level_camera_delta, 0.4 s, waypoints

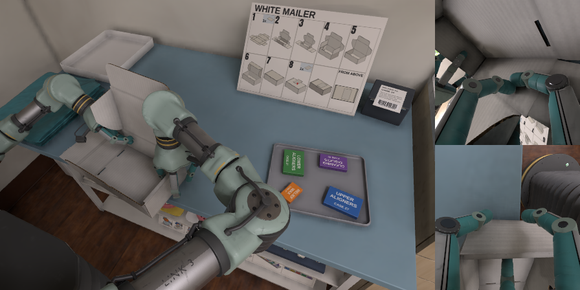R -140 601 390, -4 99 -11, -82 -10 -56, 48, tips 0 -32 147, 26 16 147, -30 17 147. L -295 595 543, 72 62 -32, -46 77 44, 7, tips 0 12 139, -4 1 133, -17 5 145. Base. Camera 1511, -4 76 65, 100 6 0

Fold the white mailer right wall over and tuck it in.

R480437534513487496506t500495500i505502500m499502500 L501501499500500500503t500499499i497502499m534505478
